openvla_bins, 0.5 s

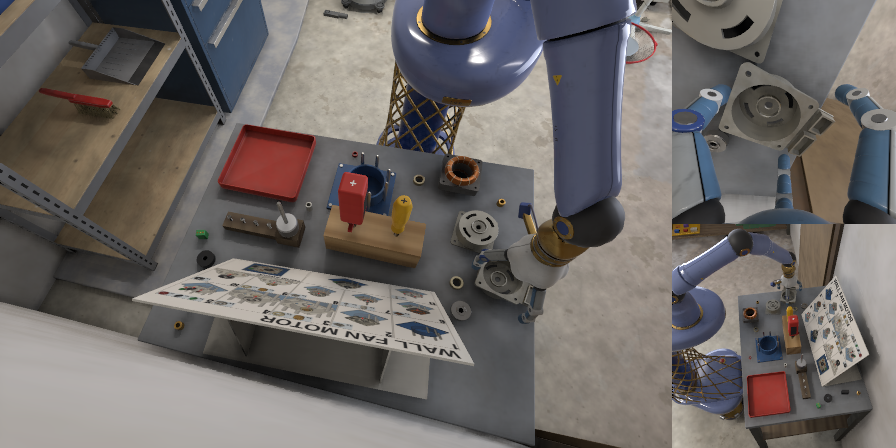R 340 108 660, 9 46 88, 88 39 -29, 125, tips 0 -70 147, 61 35 147, -61 35 147. Base. Camera 688, -5 -43 -90

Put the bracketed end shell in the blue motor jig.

128 128 128 128 128 128 192 128 125 128 118 123 128 137 123 128 128 128 128
